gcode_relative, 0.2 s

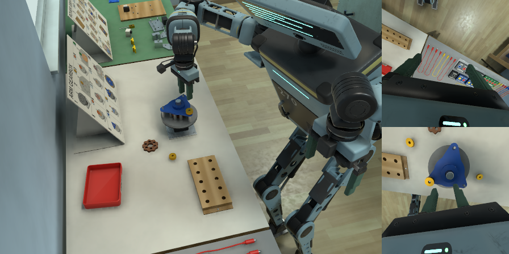R 377 -296 996, 1 0 -100, 11 -99 0, 38. L 367 361 1221, 0 0 -100, 0 100 0, 110. Base. Camera 885 712 1894, -33 -64 -69, -87 49 -4

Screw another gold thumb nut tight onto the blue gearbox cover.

T1 G91 G1 X-10.7 Y-44.5 Z-7.8 A0.2 B-0.2 C5.6 S38.2
